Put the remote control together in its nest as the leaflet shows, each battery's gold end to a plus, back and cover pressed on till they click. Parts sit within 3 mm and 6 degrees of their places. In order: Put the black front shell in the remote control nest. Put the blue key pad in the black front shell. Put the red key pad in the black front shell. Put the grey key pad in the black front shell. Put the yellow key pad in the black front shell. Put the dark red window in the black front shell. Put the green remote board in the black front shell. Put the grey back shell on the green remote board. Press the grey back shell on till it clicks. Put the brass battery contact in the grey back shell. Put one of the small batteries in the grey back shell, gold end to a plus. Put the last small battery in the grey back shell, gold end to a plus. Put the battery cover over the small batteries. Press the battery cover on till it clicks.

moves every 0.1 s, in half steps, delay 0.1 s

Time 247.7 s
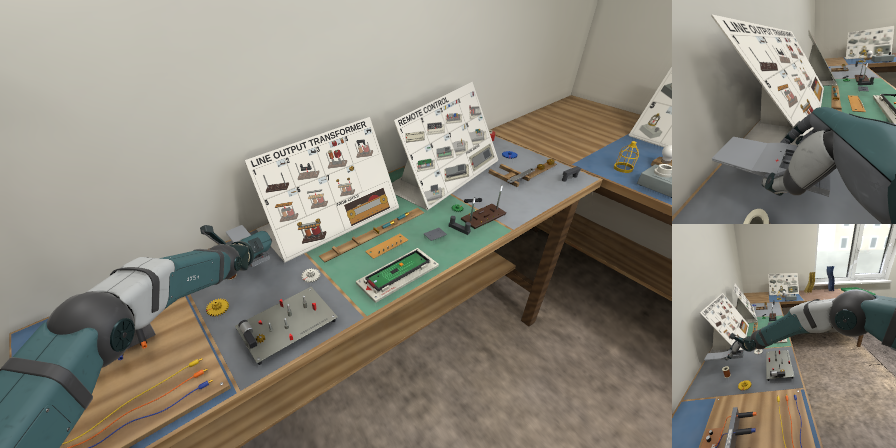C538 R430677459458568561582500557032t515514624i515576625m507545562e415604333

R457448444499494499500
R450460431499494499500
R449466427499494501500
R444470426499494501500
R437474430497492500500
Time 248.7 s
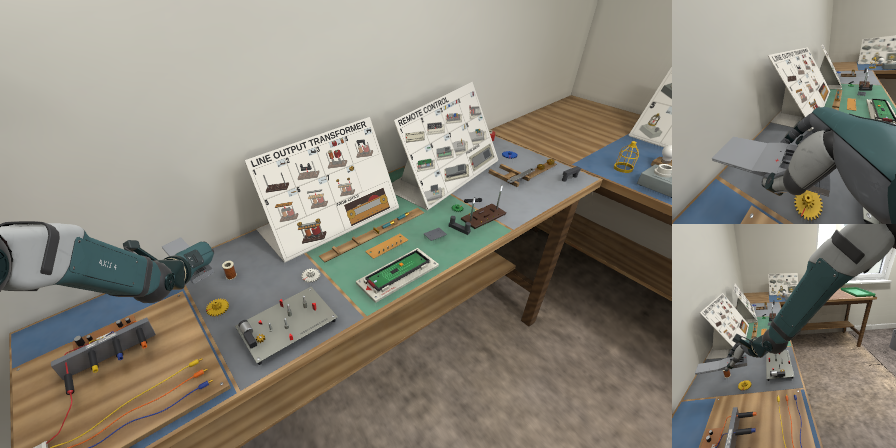C538 R401662427451569554574500567031t515514624i515576625m507545562e404563319

R419498442500486500500
R422496440500486500500
R424494440500486500500
R429494444499486501500
R433494445499488501500
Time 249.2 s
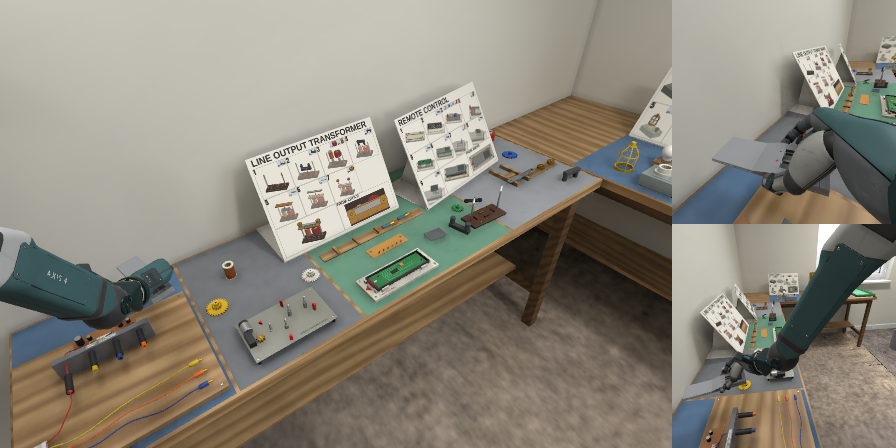C538 R382661411446569548566499575031t515514624i515576625m507545562e396555314

R443496450499488501500
R454496458500490500500
R472498474
R487498490
hold
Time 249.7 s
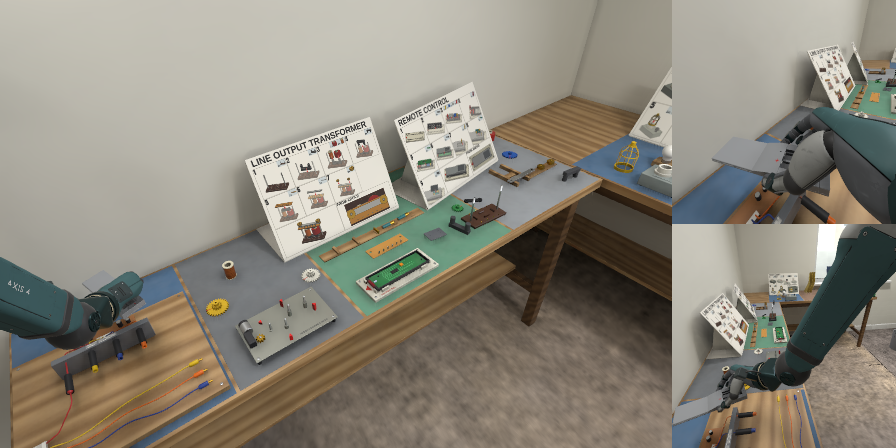C538 R371660401442569544560500580031t515514624i515576625m507545562e391551309

hold
hold
hold
R476502498500496500500
R449502497500490500500
R428502492500486500500
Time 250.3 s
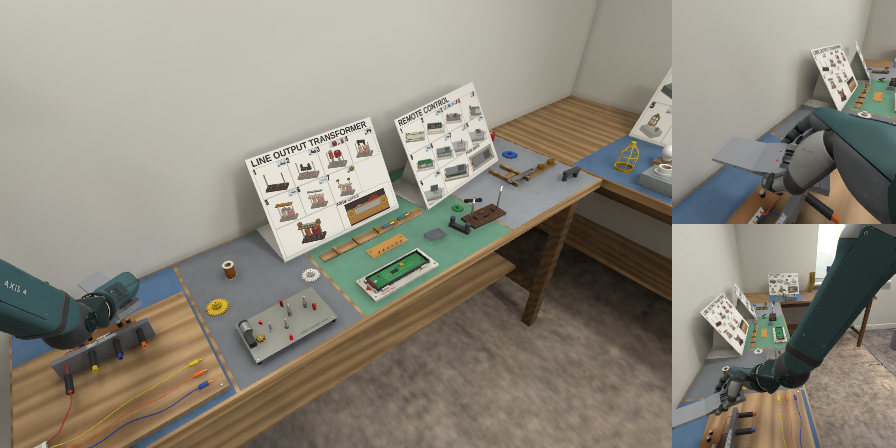C538 R367660401441569542558500581031t515514624i515576625m507545562e391551309

R420500489500484500500
R413500485500484500500
R408500483500482500500
R405500483500482500500
R405500480500482500500
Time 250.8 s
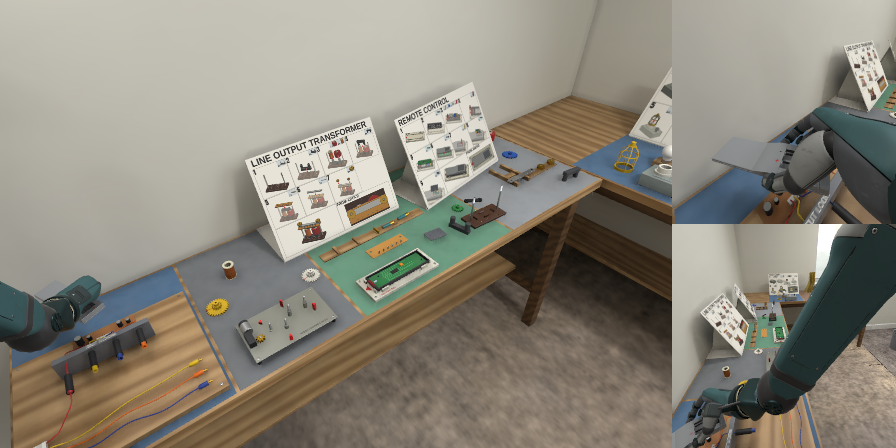C538 R346660398436569534546500589031t515514624i515576625m507545562e382552309

R407500476499484501500
R408500475500484503500
R416498471501484501500
R423498469500484500500
R432498471500486500500
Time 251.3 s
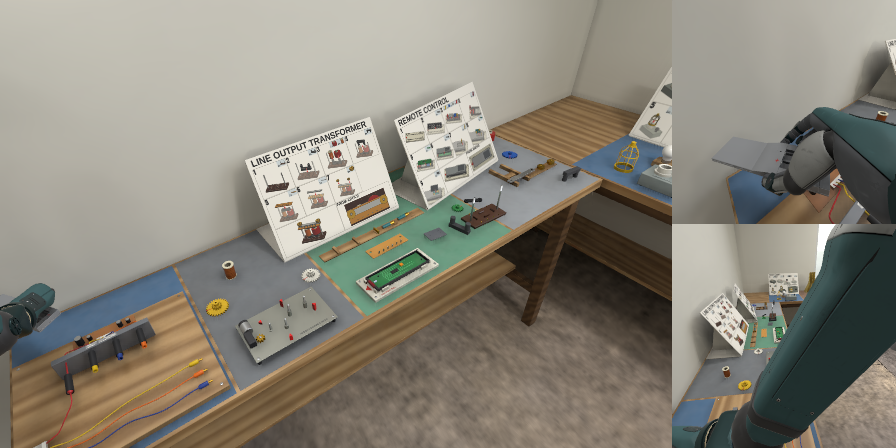C538 R323660392432569524533500594031t515514624i515576625m507545562e373554307

R445498475500490500500
R468498484500494500500
hold
R497500497
hold
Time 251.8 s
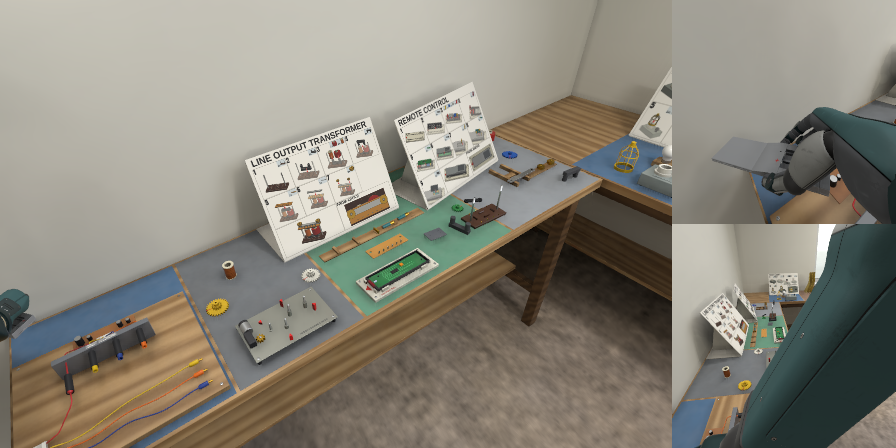C538 R314660388430569520527500596031t515514624i515576625m507545562e369554305

hold
hold
B502500499
B507500496
B514500492
B522500487
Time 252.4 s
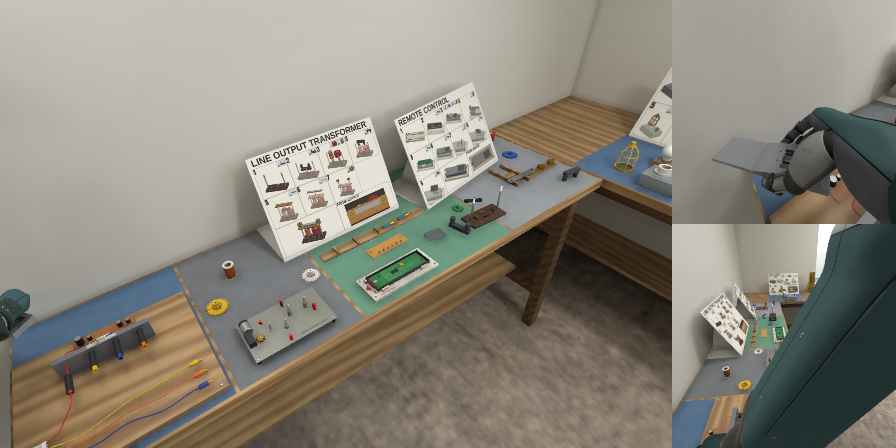C538 R315660388430569520527500596031t515514624i515576625m507545562e370554306

B529500483
B537499479
R503500500 B543499475
B550499472
B555498469
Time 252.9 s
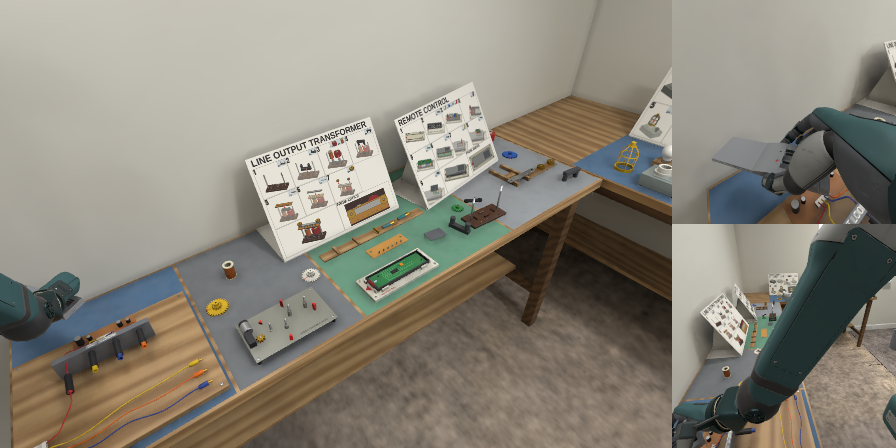C538 R342660403432569525534500594031t515514624i515576625m507545562e393554318

R500498500 B561498466
B565498465
B569498463
B572497459
B574497458
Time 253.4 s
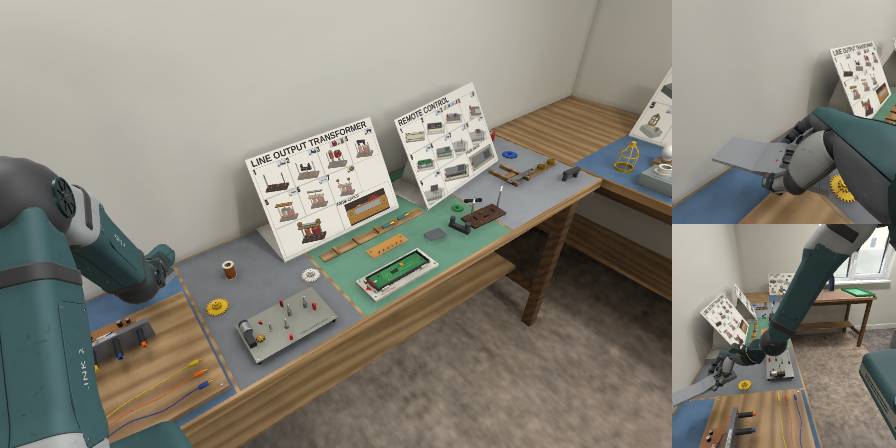C538 R386660422435569533545500589031t515514624i515576625m507545562e424554331

B575497458
B575497459
B575497458
B575497459
B573497460
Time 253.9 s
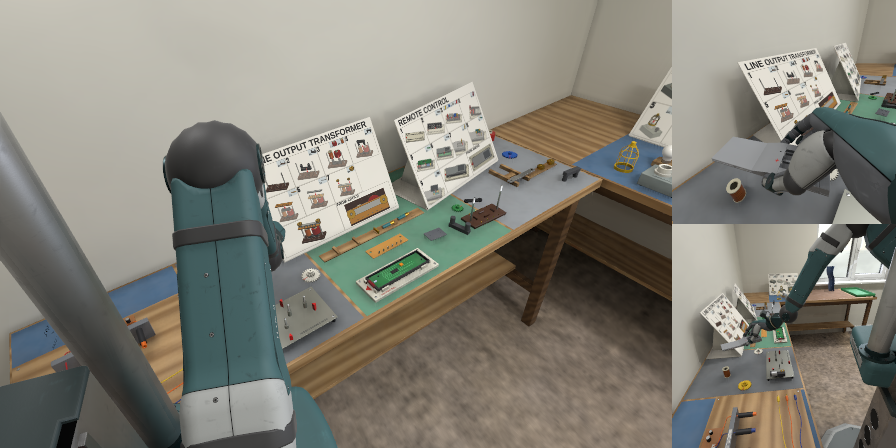C538 R447660440441569542558500581031t515514624i515576625m507545562e471554344

B570497462
B566498464
B562498466
B557498468
B551498471
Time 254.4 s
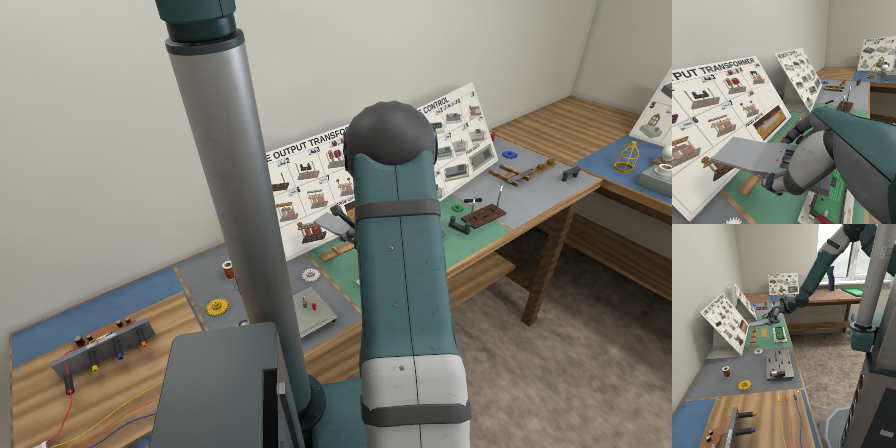C538 R505660448447569550569500573031t515514624i515576625m507545562e515554349

B545499476
B539499479
B532499482
R499500499 B525499486
B517499492
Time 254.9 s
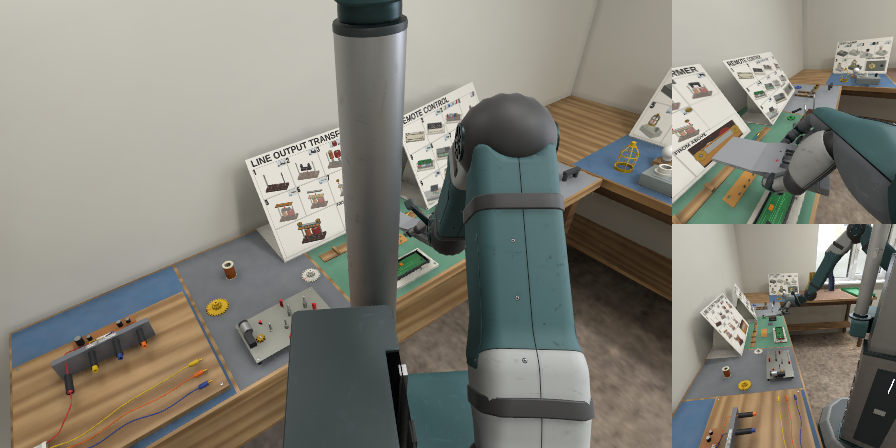C538 R542660448452569554575500566031t515514624i515576625m507545562e543554349

B509499496
B504499499
B505499503
Rt500512499 B510500508
B517500515
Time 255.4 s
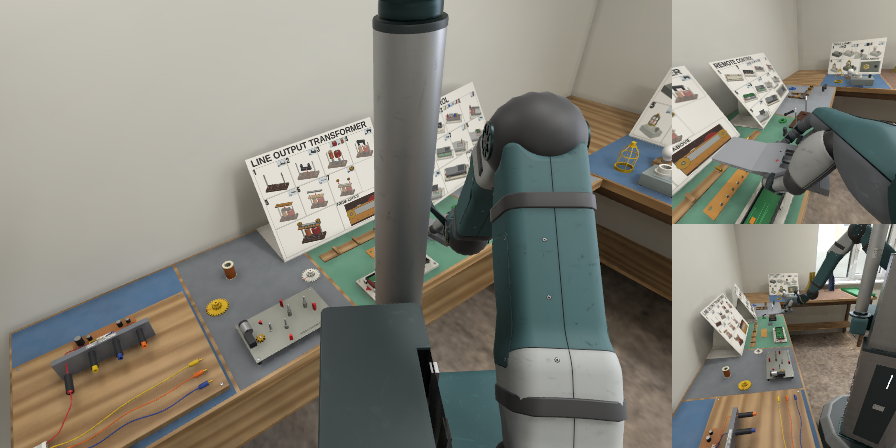C538 R549660448453569555576500565031t515514624i515576625m507545562e549554349

B523500521
R500500500 B528500527
R499500501 B533501533
B539501539
B544502543
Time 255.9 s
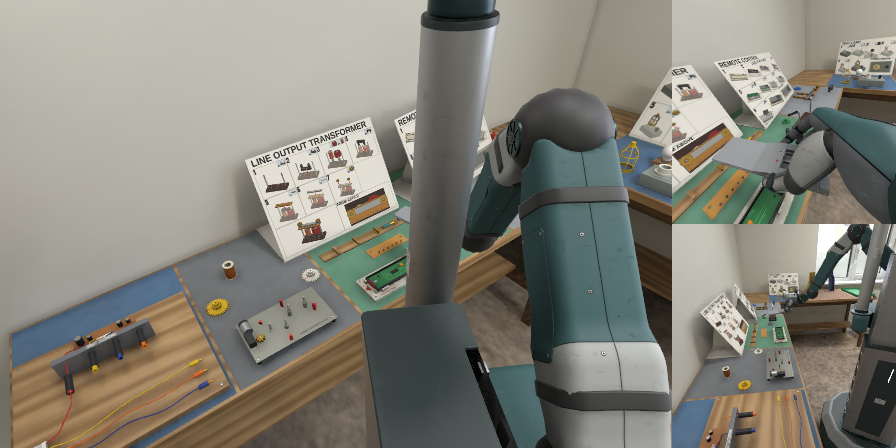C538 R550660450449569551571500571031t515514624i515576625m507545562e557554351

R501500499 B549502546
R499498499500500500500 B553503550
B558503553
B562503557
R500500500 B565504559
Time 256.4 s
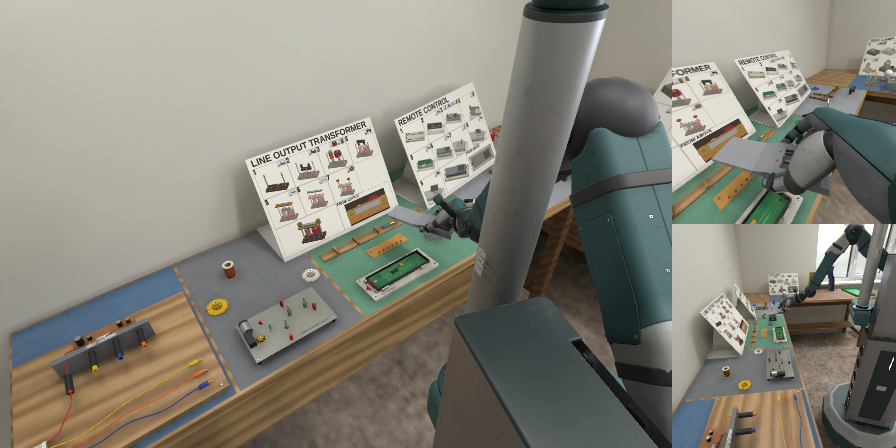C538 R549660454441569541557500582031t515514624i515576625m507545562e575554359

B568504563
B571505564
B573505565
B575505566
B577505566
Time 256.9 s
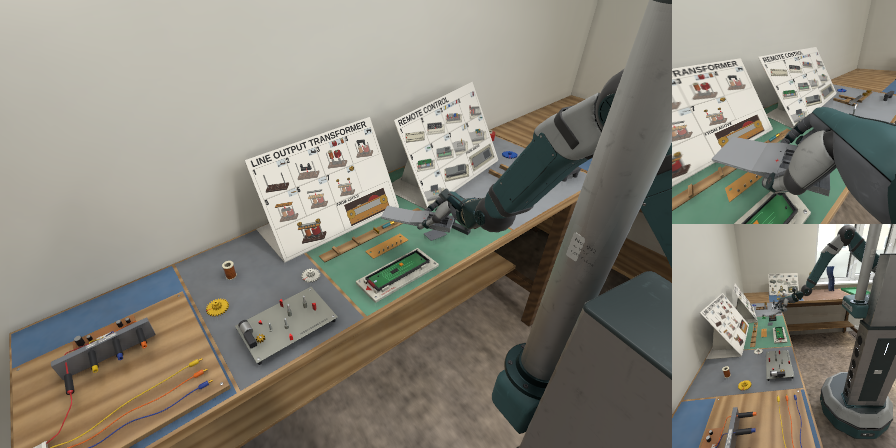C538 R546660458433569528539500592031t515514624i515576625m507545562e590554369

B578506568
B578506568
B578506567
B578505566
B577505566
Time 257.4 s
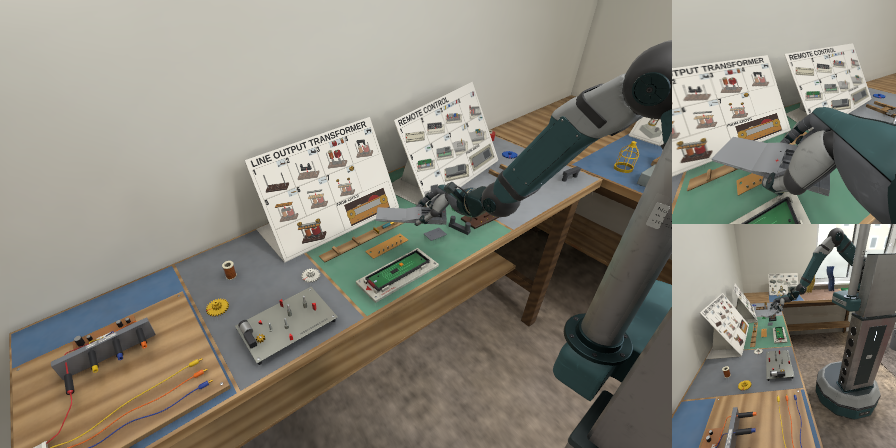C538 R542660462428569511515500599031t515514624i515576625m507545562e607554387

B575505565
B574505565
B571505561
B569505559
B566504556
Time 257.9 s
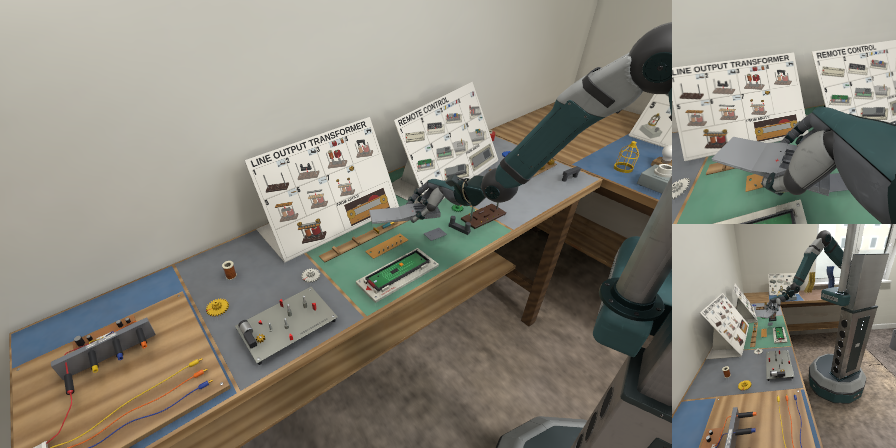C538 R539660466428569493491500600031t515514624i515576625m507545562e619554408

B563504553
B559504551
B555503548
B551503542
B546502538
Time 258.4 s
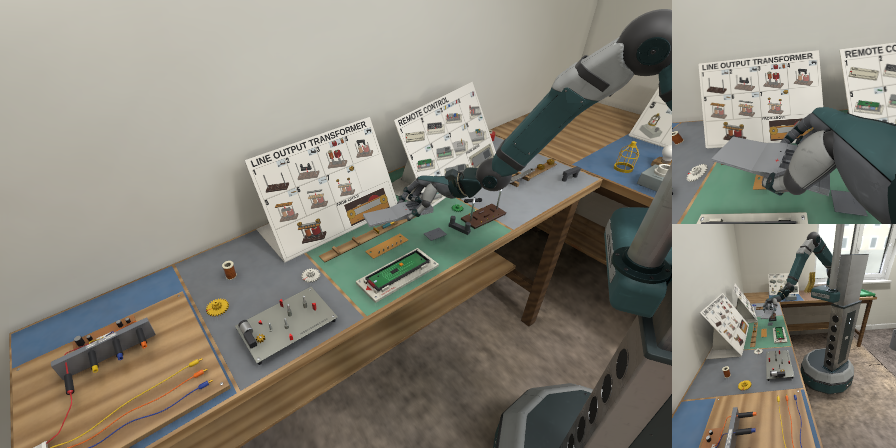C538 R534660468431569479471500596031t515514624i515576625m507545562e625554428

R500500500t502512499 B541502534
B535502528
B530502524
B524501517
R501500501 B519501512
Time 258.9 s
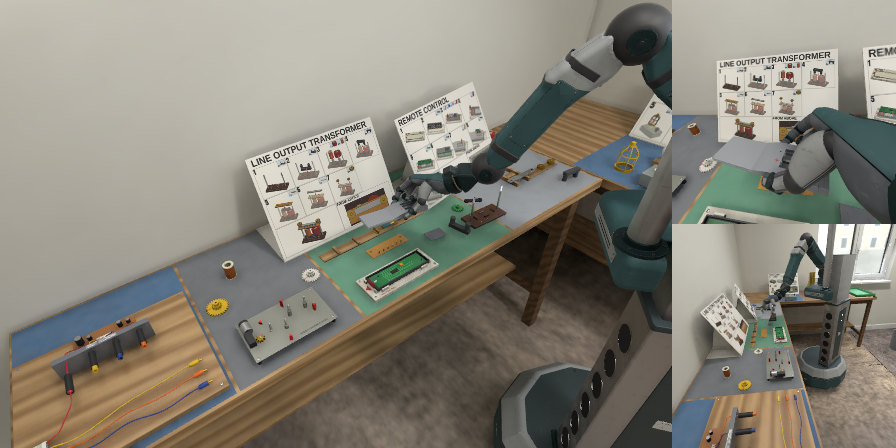C538 R531660469434569470459500591031t515515625i515576625m507545562e626554440

B513501508
B508501505
hold
hold
hold
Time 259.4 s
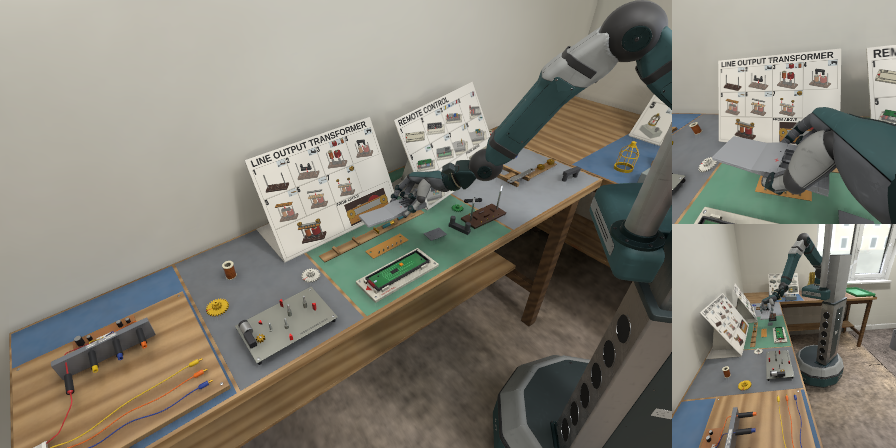C538 R532660471435569469457500590031t515515625i515576625m507545562e627554445

hold
hold
hold
hold
hold
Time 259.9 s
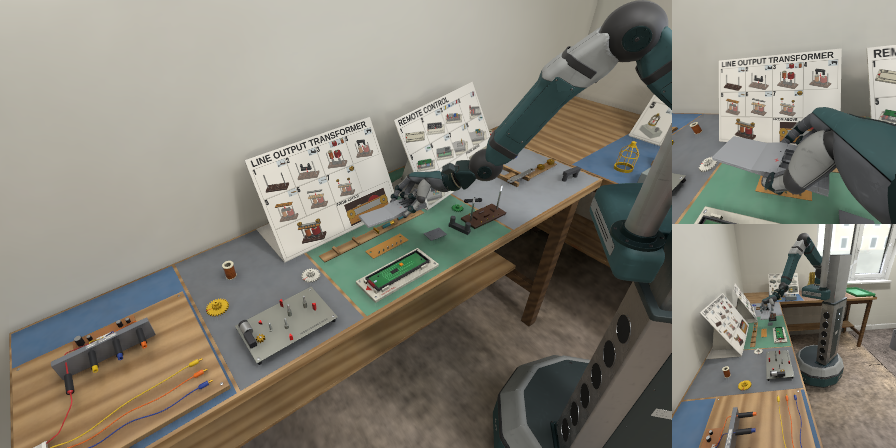C538 R531660471435569469457500590031t515515625i515576625m507545562e627554445

hold
R500516480501496499500
R500534460503492500500
R503548446504488499500
R505550442504488499500
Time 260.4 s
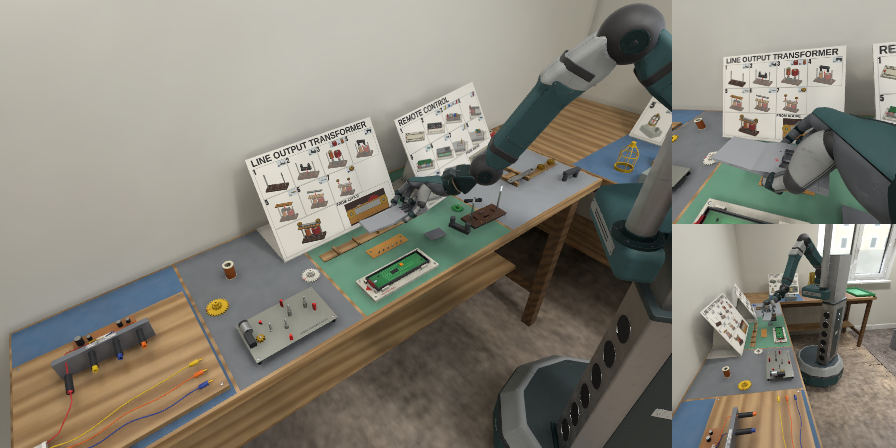C538 R531664467436569467454499589031t515515625i515576625m507545562e625556444

R506548441504488499500
R506544444503488500500
R506544452503490500500
R505544462503492500500t500511499
R502540473500494500500
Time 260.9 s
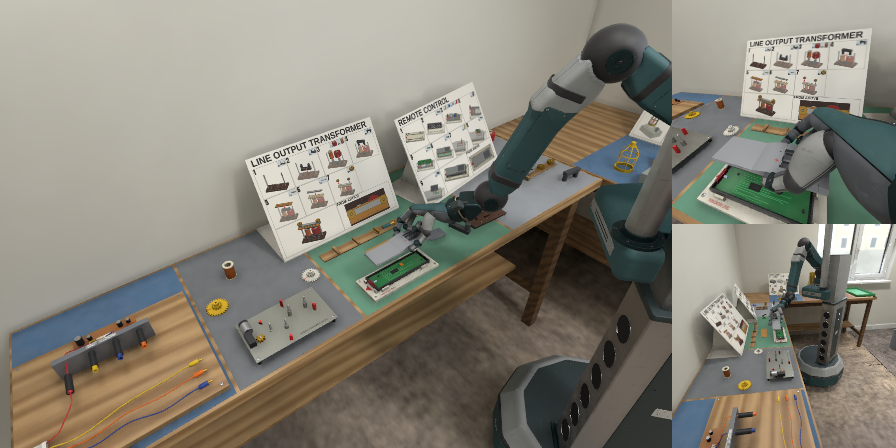C538 R533677452440571463444496583031t515515625i515576625m507545562e617564440

R499538484
R499532493
R500526497
R501516499
hold
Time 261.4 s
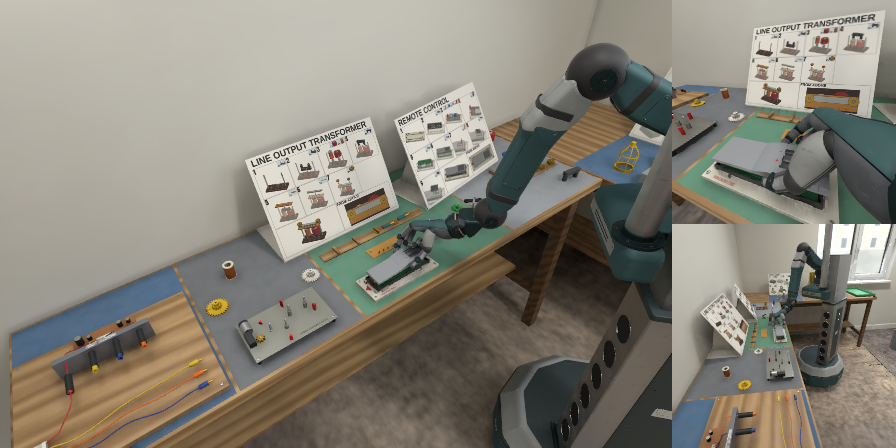C538 R533685449441571462443497582031t515514625i515576625m507545562e614569439

hold
hold
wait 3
R499500499497502500500
R497502497496502501500
R496504496496502501500
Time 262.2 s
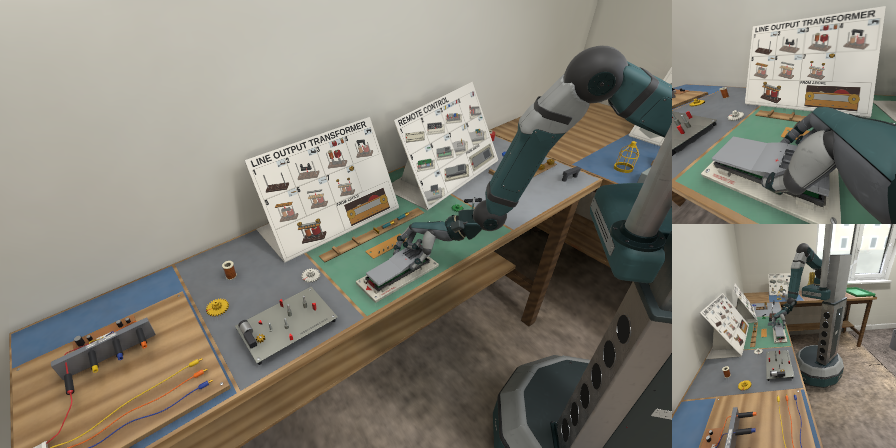C538 R533686449441571461443498582031t515514625i515576625m507545562e613570439

R497504497
R499504499
R500504500
R500504500
R500504500
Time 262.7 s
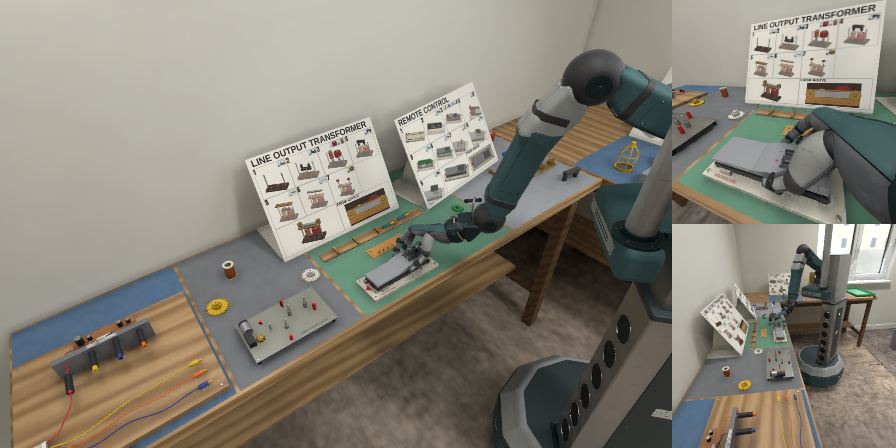C538 R532687448440570461444498583031t515514625i515576625m507545562e613571439

R500504500
R500504500
R503504500
R503504500t501512498i501489498
hold
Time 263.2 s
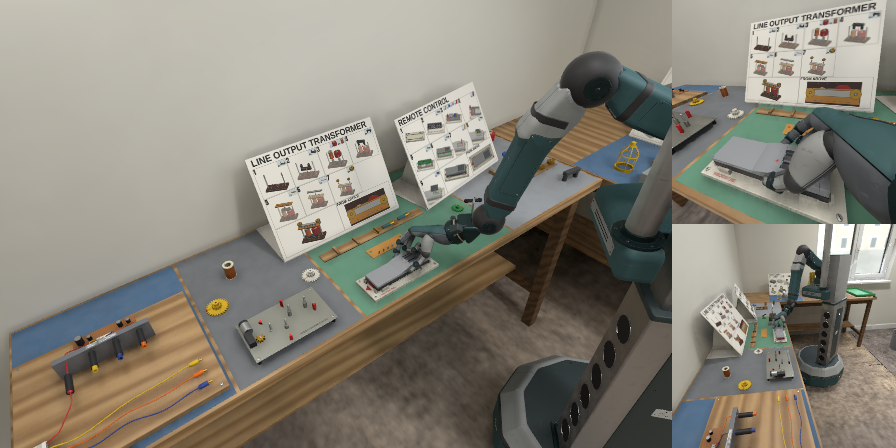C538 R532689448440570461444498583028t515517624i516573625m507545562e612572439

R500502500
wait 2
Rt500508499i500492499
Rt500503500i500497500
Rt500499500i500501500
Rt500497500i500503500
Rt500495500i500505500
Rt500490500i500511500m500499505
Rt500493500i500509500m500500506
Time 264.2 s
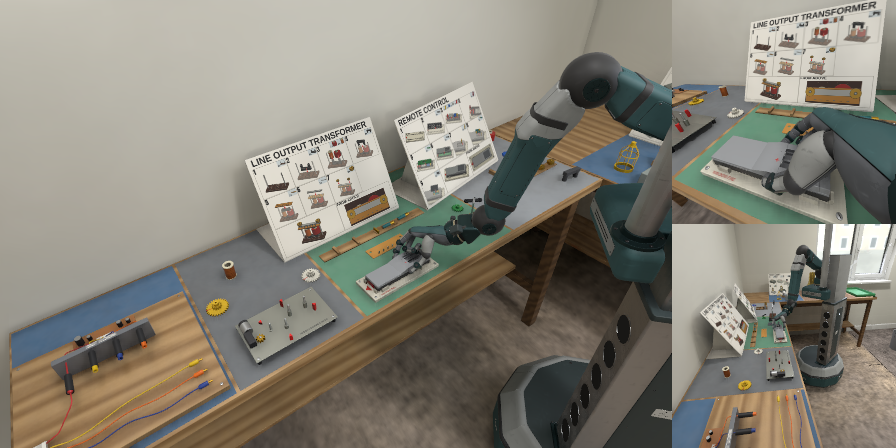C538 R532689448440570461444498583033t515513624i515578625m507545563e612573439

Rm500498507
Rm500498507
Rm500499507
Rt500501500m500501505
Rt500501500
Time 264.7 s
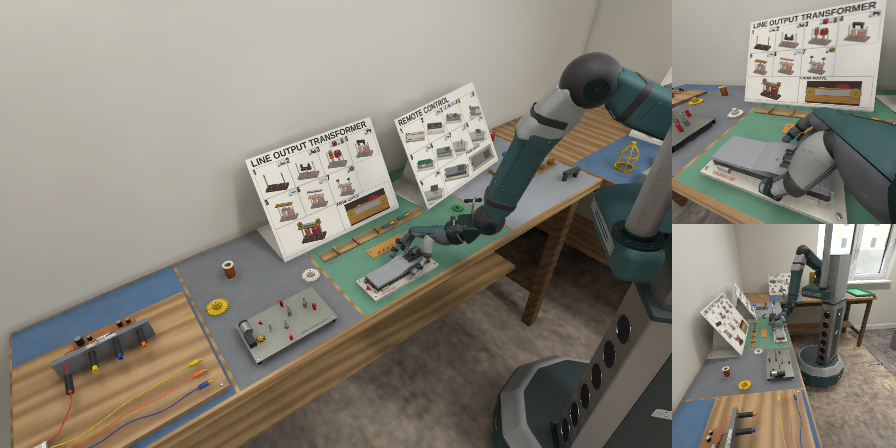C538 R532689448440570461444498583042t515507624i515585625m507542574e612573439

Rm499502501
hold
hold
R501494499m500500499
R501486499
R500480500
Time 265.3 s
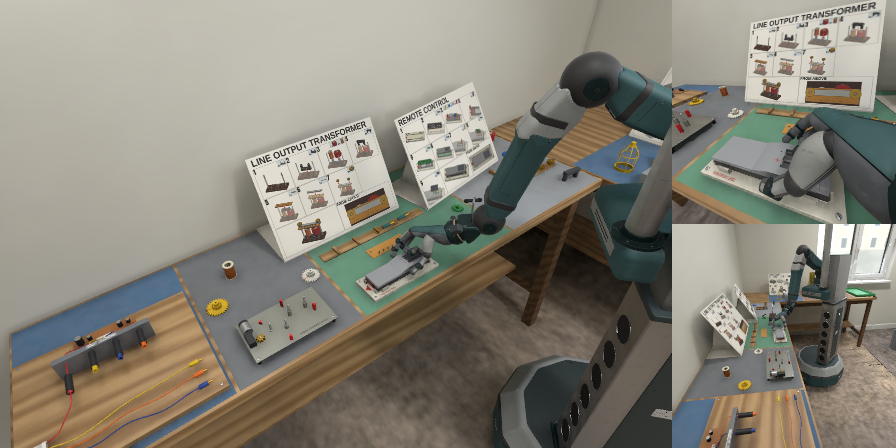C538 R532688448440570461444498583042t515508624i515585625m506544575e612572439

R499476499
R500470500
R501470499
R500480500
hold
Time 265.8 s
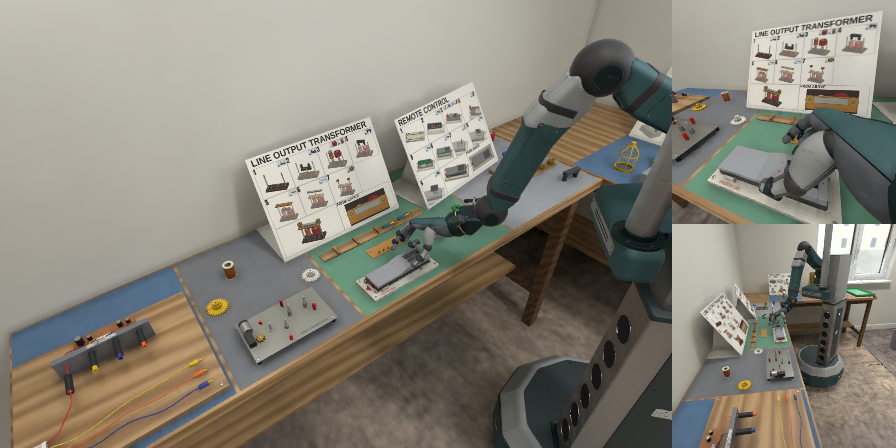C538 R532682448440570461444498583042t515508624i515585625m506544575e615567439

hold
R500498500
hold
hold
hold
R503490497503496497500t500512500i500487500
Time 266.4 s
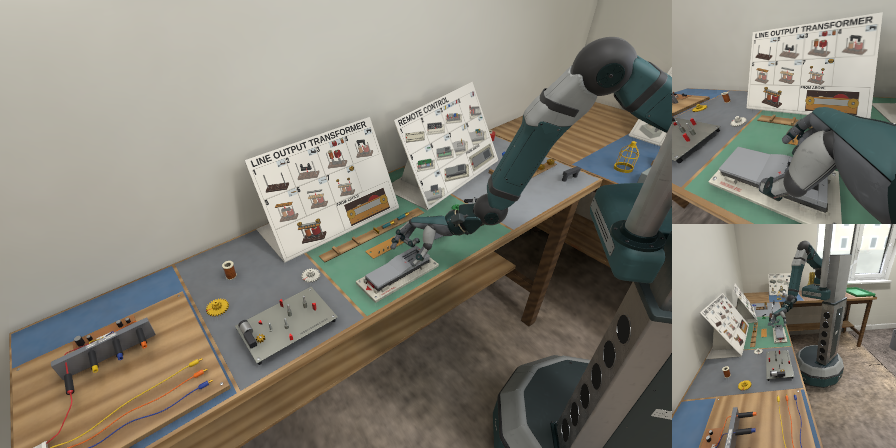C538 R532681448440570461444498583042t515508624i515585625m506544575e616566439

R507482493509494494500
R511482492514488492500t500511500i500488500
R513488490517486489500t500509500i500489500
R514492489520482486500t500508500i500489500
R516494490523480483500t500509500i500489500
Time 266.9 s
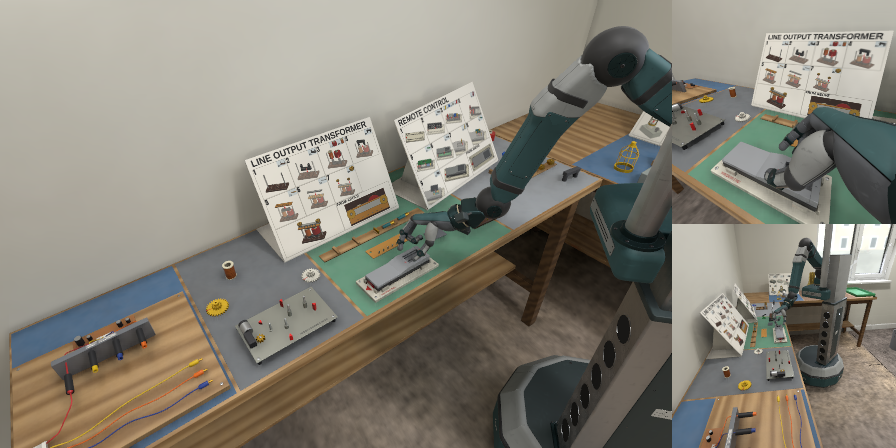C538 R535678446449578464437494577018t515523624i515568625m506544575e618562438

R517494489523478483500t500510500i500495500
R517494486521478485500t500504500i500499500
R517496486521478485500t500506498i501491498m500499499
R517496486521476485500t500503500i500498500
R517494486521476485500t501506498i501494498
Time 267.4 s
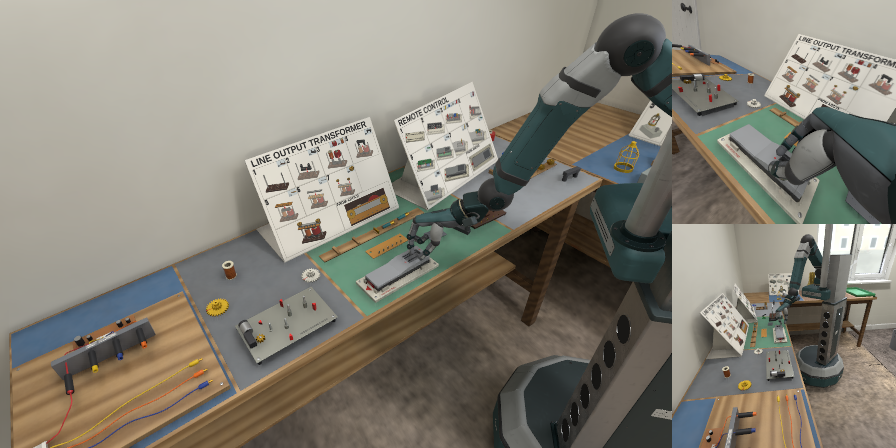C538 R540678443469591473420490560001t515534624i516556625m506543574e622556435

R517494486521476485500t500501501i500503501
R517494486520474486500t500503499i500496499
R516496485520474486500t499499501i499503501m500500501
R516496485519474485500
R517496486519474485500
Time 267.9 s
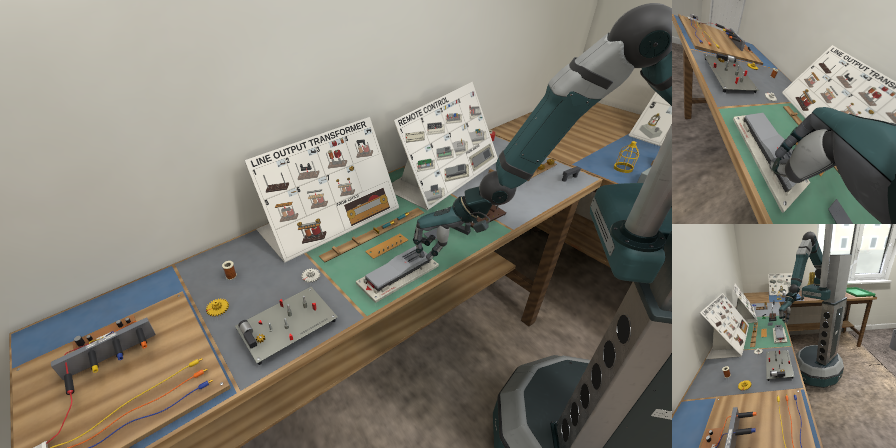C538 R545677441484598485409492540000t515536624i516556625m506543574e625553433

R517496489519474485500
R517496489517474486500
R516496487516476487500
R514498489513478490500
R507500493509486494500
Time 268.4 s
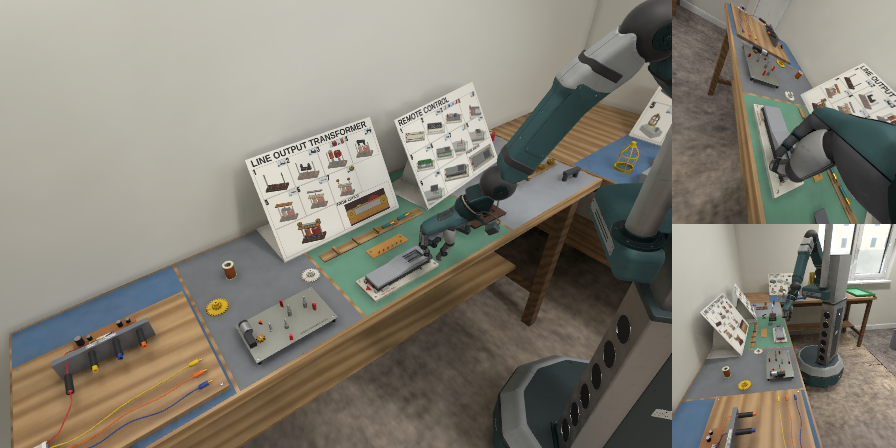C538 R550676438498600498402499518000t515535624i516558625m506543575e627550431

R503500497
hold
hold
B500500495
B500500482
B500500463
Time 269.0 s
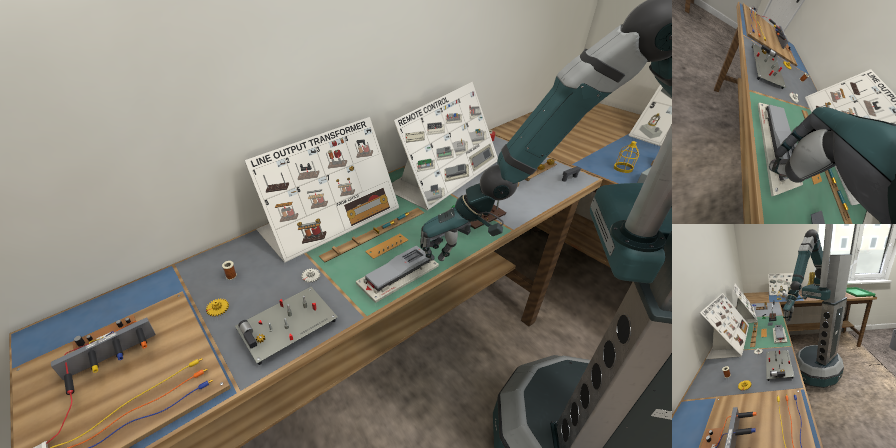C538 R551676438500600500401500514000t515535624i516558625m506543575e628550431

R501500504 B501500447
B501500437
B501500437
B500500444
B501500459
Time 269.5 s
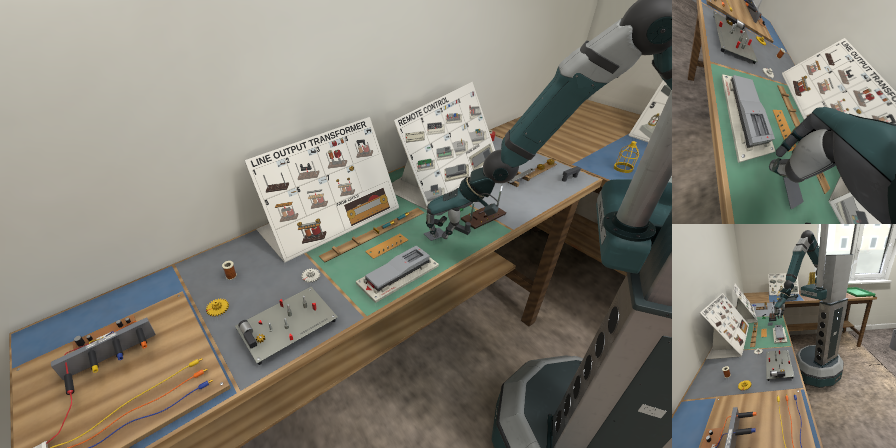C538 R558676462500600500405500532000t515535624i516558625m506543575e633550441

B501500479
R499498499 B498500492
R500498497 B492500494
B484500491
B475500487
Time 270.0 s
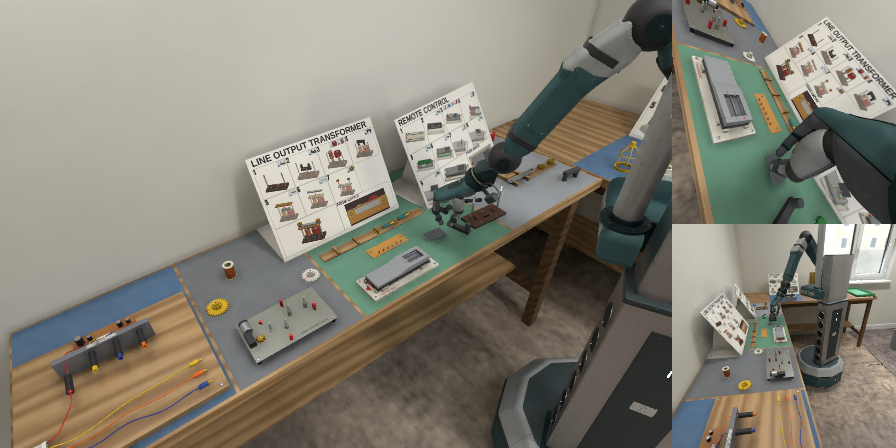C538 R563676472500600500409500541000t515535624i516558625m506543575e635550444

B466500484
R499500499 B459500479
R500500500 B452500474
B446501468
B440501463
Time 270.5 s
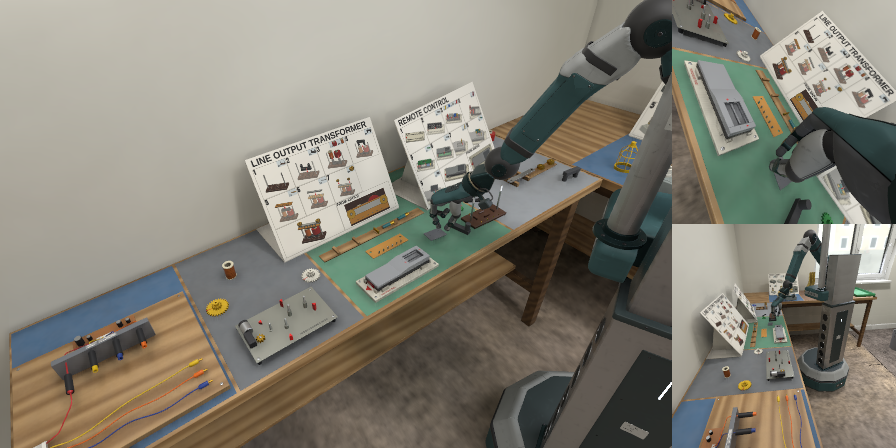C538 R560676467500600500413500549000t515535624i516558625m506543575e629550433

R500500500 B435501458
B431501454
B429502450
B427502448
B426502447
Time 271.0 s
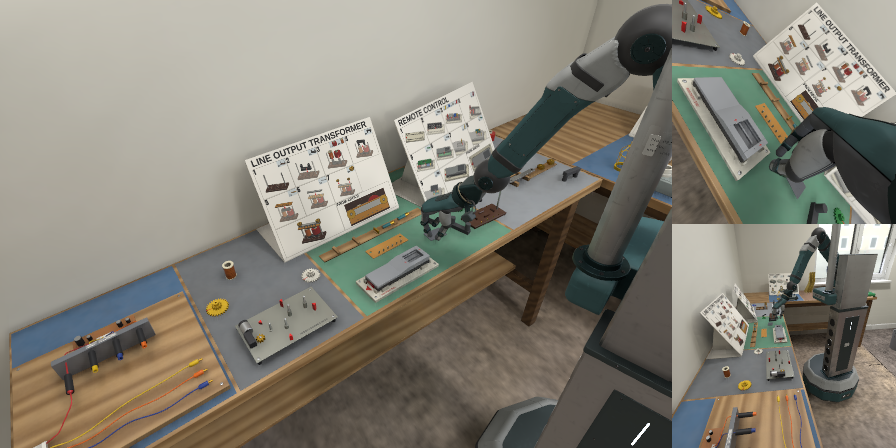C538 R552676458500600500422500562000t515535624i516558625m506543575e615550413

B425503445
R500500500 B427503444
B429503447
B432503451
B435502453
